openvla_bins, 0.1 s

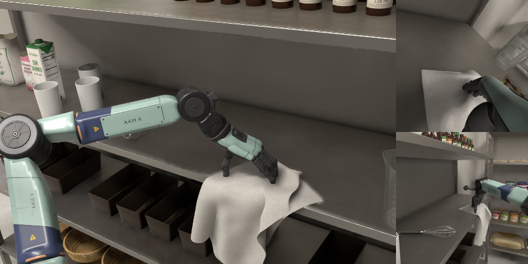R 125 102 1139, 12 84 52, 98 -1 -20, 96, tips 16 -9 122, 21 106 124, 3 107 125, -13 107 122, -28 105 102. Camera 640, -8 -88 -46

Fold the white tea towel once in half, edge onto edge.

130 126 131 128 117 122 255 128 128 128 128 128 128 128 128 128 128 128 128 128 128 128
